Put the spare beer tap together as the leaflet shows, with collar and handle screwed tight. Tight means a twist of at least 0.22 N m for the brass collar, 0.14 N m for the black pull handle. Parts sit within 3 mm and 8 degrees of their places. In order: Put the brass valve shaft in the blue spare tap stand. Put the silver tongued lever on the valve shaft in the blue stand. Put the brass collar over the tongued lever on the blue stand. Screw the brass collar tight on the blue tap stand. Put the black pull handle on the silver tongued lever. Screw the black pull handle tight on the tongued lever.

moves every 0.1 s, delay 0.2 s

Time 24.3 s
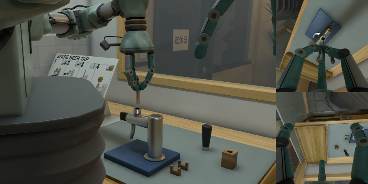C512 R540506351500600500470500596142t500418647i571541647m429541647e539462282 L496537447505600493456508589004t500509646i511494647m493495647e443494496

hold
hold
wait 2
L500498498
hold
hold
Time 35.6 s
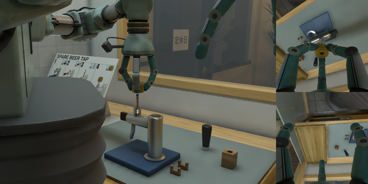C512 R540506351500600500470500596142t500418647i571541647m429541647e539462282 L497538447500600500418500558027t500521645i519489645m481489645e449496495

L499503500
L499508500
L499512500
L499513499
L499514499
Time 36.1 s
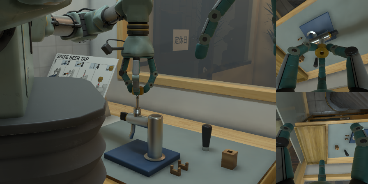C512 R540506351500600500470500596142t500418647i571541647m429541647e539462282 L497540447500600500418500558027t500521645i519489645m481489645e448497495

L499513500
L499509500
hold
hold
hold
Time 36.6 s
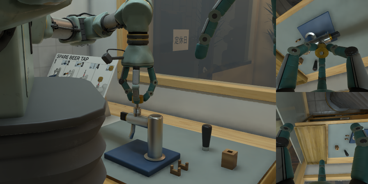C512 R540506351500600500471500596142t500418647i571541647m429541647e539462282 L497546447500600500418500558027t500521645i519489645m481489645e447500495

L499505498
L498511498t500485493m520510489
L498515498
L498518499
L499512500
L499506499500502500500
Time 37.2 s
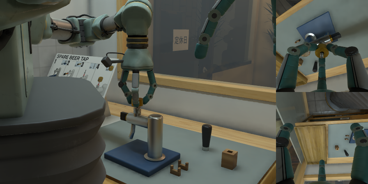C512 R540506351500600500470500596142t500418647i571541647m429541647e539462282 L496549446500600500418500558027t500521645i519490644m482489645e447502495

L499502498500511500500
L499502498500524500500e502494500
L499502498500540500500
L499502499500554500500
L499502498500562500500
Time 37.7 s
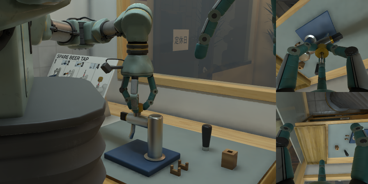C512 R540506351500600500470500596142t500418647i571541647m429541647e539462282 L496552447500600500426500567027t500521645i519489644m482489645e446503495

L499502499500565500500
L499501499500566500500
L499501499500566500500
L498501499500566500500
L498501499500566500500
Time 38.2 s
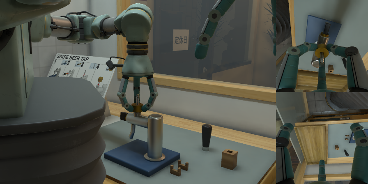C512 R540506351500600500470500596142t500418647i571541647m429541647e539462282 L496552447500600500505500600027t500521645i519490644m482489644e446498496

L498501499500566500500
L499501499500566500500e503488500
L499501499500566500500t500484493i479510490m519511490
L499501499500566500500
L499501499500566500500
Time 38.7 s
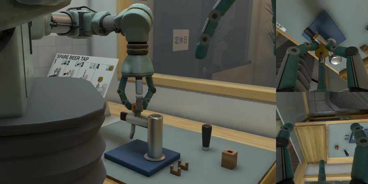C512 R540506351500600500471500596142t500418647i571541647m429541647e539462282 L497552446500600500586500551027t500521645i519490644m482489644e446493496

L498501499501566500500
L498501499501566500500i480512489
L499501499500566500500
L499501499500566501500
L499501499500566500500
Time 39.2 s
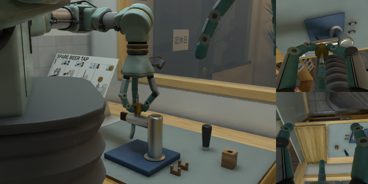C512 R540506351500600500470500596142t500418647i571541647m429541647e539462282 L497552446500600500590500456027t500521645i519489645m481489645e446489496

L499501499500566500500e502489499
L499501499500566500500
L499501499500566500500
L499501499500566500500
L499501500500566500500
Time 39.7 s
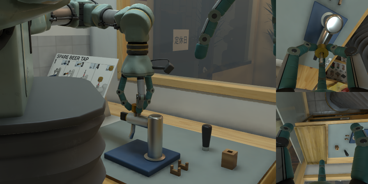C512 R540506351500600500470500596142t500418647i571541647m429541647e539462282 L496552446500600500512500401027t500521645i519489645m481489645e447485495

L499501500500566500500
L499500500500566500500
L499500499500564500500
L499500499500556500500
L499501499500545500500e503491498
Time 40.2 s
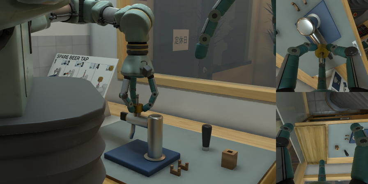C512 R540506351500600500471500596142t500418647i571541647m429541647e539462282 L496553446500600500424500435027t500521645i519489645m481489645e447481495

L499501499500528500500
hold
R499499499 Li480512489m520510489
hold
hold
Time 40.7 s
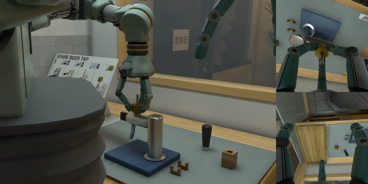C512 R540506351500600500470500596142t500418647i571541647m429541647e539462282 L496553446500600500401500490027t500521645i519489645m481490645e447478494

Lt500492497i490507496m511505496
L499500499500499500500t500501500i499500500m500501500
L499500499500494500500t500501500i501499500m499500500
L499500499500487500500t500502500i502498500m498499500
L499500499500474500500t500502500
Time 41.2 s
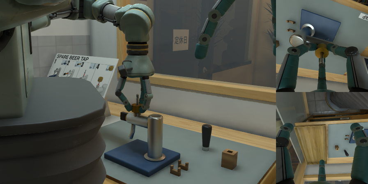C512 R540506351500600500470500596142t500418647i571541647m429541647e539462282 L496552446500600500401500490029t500522646i520489645m480489645e447478494

L499499499500461500500m499499500
L499499499500449500500
L499499499500442500500
L499499499500438500500t500501500
L500498499501436500500t500502501i502500501m498499501
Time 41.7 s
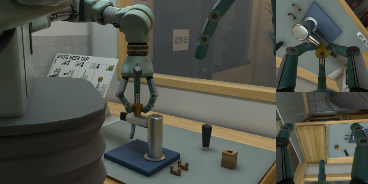C512 R540506351500600500470500596142t500418647i571541647m429541647e539462282 L496553446500600500419500442034t500525646i521487645m478488645e447480495

L500498499501435500500t500502501i502499501
L499499499500435500500t500502501i502499501m498499501
L499499499500436500500t500502500i502499500
L499499499500436500500i502499500m499499500e502508500
L499498499500436500500m499499500
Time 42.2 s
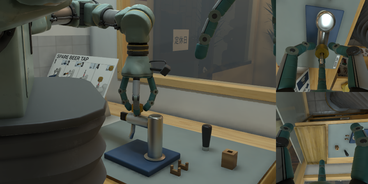C512 R540506351500600500470500596142t500418647i571541647m429541647e539462282 L496553446500600500503500400038t500527647i523486646m477487646e447484495

L499498499500435500500
L499499499500435500500
L499499499500436500500
L499499499500436500500
L499498499501436500500e503506499
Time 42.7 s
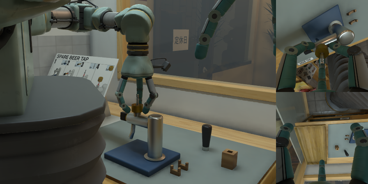C512 R540506351500600500471500596142t500418647i571541647m429541647e539462282 L496553446500600499584500446041t500528646i525486646m476486646e446488496

L499498499501436500500
L500498499500436500500
L500498499500435500500
L499499499500435500500
L499499499500436500500
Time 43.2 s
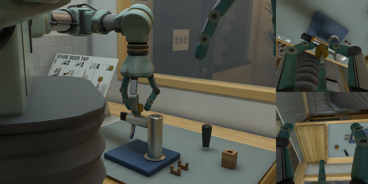C512 R540506351500600500471500596142t500418647i571541647m429541647e539462282 L497553447500600500592500540041t500528646i525486646m476486646e446492496

L499499499500436500500
L499499499500436500500
L499499499500437500500
L499499499500445500500e502507499
L499498499500456500500
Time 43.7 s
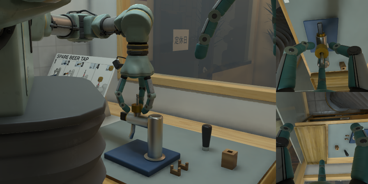C512 R540506351500600500471500596142t500418647i571541647m429541647e539462282 L496553447500600500518500598041t500528646i525486646m476486646e446497496

L499498499500473500500
hold
hold
hold
hold
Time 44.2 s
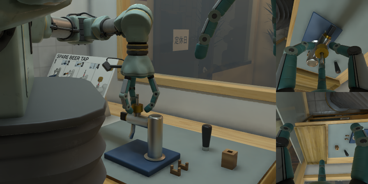C512 R540506351500600500470500596142t500418647i571541647m429541647e539462282 L496553447500600500468501595041t500528646i525486646m476486646e446499495

Lt500496500i494504500m504502500
Li492505500
L500499499500501500500t500496500i497502500m504502500
L500499499500505500500t500496500i496502500m504502500
L500499499500514500500t500496500i501500500m504502500
L499499499501525500500t500496500m501501500
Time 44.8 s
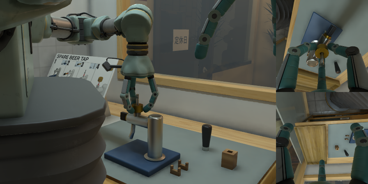C512 R540506351500600500470500596142t500418647i571541647m429541647e539462282 L496553447500600499469501595032t500524646i520488647m479488646e446499495

L499499499501541500500t500494497i491505496m508505496
L499499498500555500500t500489494i483510491m515508492
L499499498500563500500t500488494i481511490m518509491
L499498498500566500500i483510492m517507492
L499498499500567500500t500487495i483511491m518507491
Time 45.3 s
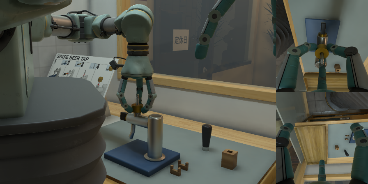C512 R540506351500600500470500596142t500418647i571541647m429541647e539462282 L496553447500600500523500597027t500521646i519489646m481490646e446497495

L499498499500568500500t500485493i480512489m521509489
L499498499500567500500t500483492i478513487m523510487
L498498499500567500500i477514487m524511487
Re501502501 L498498499500567500500i477514486e501487500
L499498499500567500500
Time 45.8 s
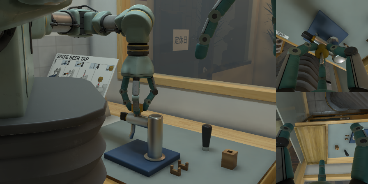C512 R540506351500600500470500596142t500418647i571541647m429541647e539462282 L496553446500600500595500532027t500521646i519489646m481490646e446493496

L499498499500567500500
L499498499500567500500
L499498499500567500500
L499497499500568500500
L499497499500568500500
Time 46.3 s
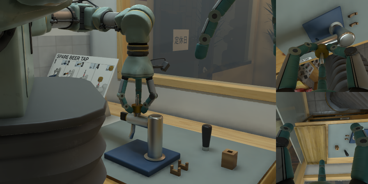C512 R540506351500600500471500596142t500418647i571541647m429541647e539463282 L496553446500600500577501436026t500521646i519490646m481490646e447488495

L499497499500567500500m524510487
L499497499499567500500
L499497499499567500500e502488498
L499498499500567500500
L499498499500567499500
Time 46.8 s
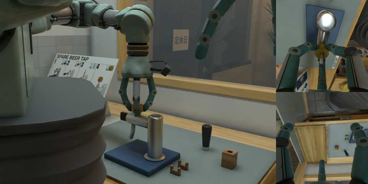C512 R540506351500600500470500596142t500418647i571541647m429541647e539463282 L496553446500600500485500401026t500521646i519490646m482490646e447485495

L499497499500567500500
L500497499500566500500
L500497499500557500500
L500497499500545500500
L500497499500527500500
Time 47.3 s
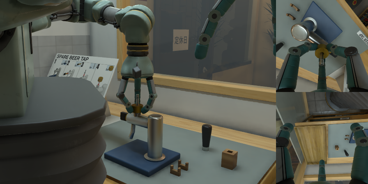C512 R540506351500600500470500596142t500418647i571541647m429541647e539463282 L496553446500600500409500460026t500521646i519490646m482490646e447480495

L500497499500513500500t500488495i483509491m517506492
Lm517505492
hold
hold
L499498499t500491496i487507494m513504494
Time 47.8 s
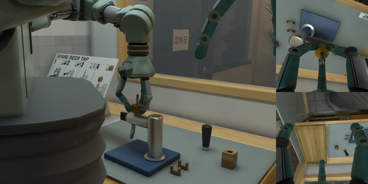C512 R540506351500600500470500596142t500418647i571541647m429541647e539463282 L496553447500600500400500491027t500522646i519490646m482489646e447479494

L499498499500498500500t500497499i495502498m505502498
L499499498500493500500t500501500i501500500m499500500
L499499499501487500500t500502500i501499500m498499500
L499499499501474500500t500503500i502498500m497498500
L499499499500461500500t500503500i503498500m497498500
L499499499500449500500t500503500e500504501
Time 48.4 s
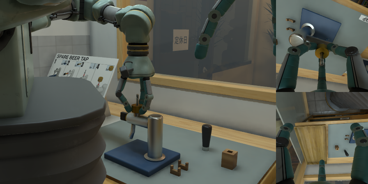C512 R540506351500600500470500596142t500418647i571541647m429541647e539463282 L496553447500600500401500484031t500524646i521490646m480488646e447479494

L499499499500442500500i502499500m498499500
L499499499500438500500i501499500
L499499499500436500500t500501500i501499500m498499500
L499499499500435500500i501499500
L499498499500436500500
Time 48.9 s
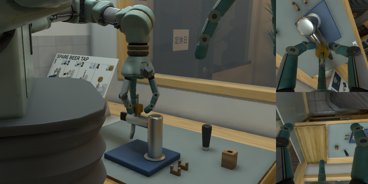C512 R540506351500600500470500596142t500418647i571541647m429541647e539463282 L497553446500600500438500421038t500527646i524487646m477486646e447481495

L499498499500436500500i500499500
L499498499501436500500
L499499499501435500500
L499498499500435500500
L499499499500436500500e500507501
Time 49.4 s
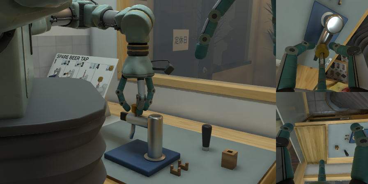C512 R540506351500600500470500596142t500418647i571541647m429541647e539463283 L497553447500600500531500405040t500528646i525486647m475486646e446486495

L499499499500436500500
L499499499500436500500
L499499499500435500500
L499499499501435500500
L499499499501436500500
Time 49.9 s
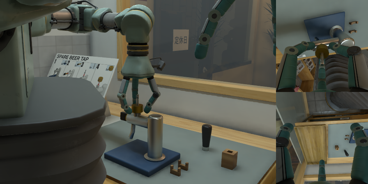C512 R540506351500600500470500596142t500418647i571541647m429541647e539463283 L496553447500600500596500473040t500528646i524486647m475486646e446490496

L499499499500436500500
L499499499500436500500
L499499499500436500500
L499498499500436500500e502508499
L499498498500436500500
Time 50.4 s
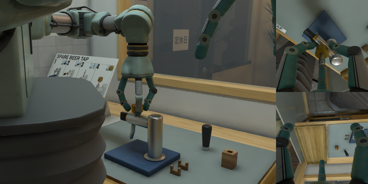C512 R540506351500600500470500596142t500418647i571541647m429541647e539463282 L496553447500600500576500565040t500528646i524486647m475486646e446494496

L499498498500437500500
L500499499500445500500
L499499499500456500500
L499499499500473500500
hold
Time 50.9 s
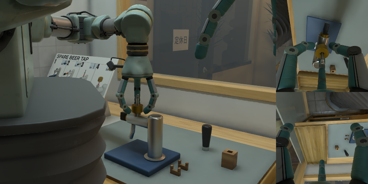C512 R540506351500600500470500596142t500418647i571541647m429541647e539463282 L496553446500600500492500600040t500528646i524486647m475486646e446499495

hold
hold
hold
Lt500496500i496502500m506504500
Lm508505500
L500499499500501500500t500496500i496502500m504502500
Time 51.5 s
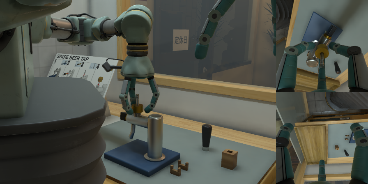C512 R540506351500600500470500596142t500418647i571541647m429541647e539463282 L496553446500600500469500595040t500528646i524486647m475486646e446500495

L500499499500504500500t500496500i496503500m500499500
L499499499500514500500t500496500i496503500m499499500
L499498499500525500500t500497499i495503498m506504498
L499498499500542500500t500490495i487508493m515509493
L500498499500555500500t500483491i479512487m524513487
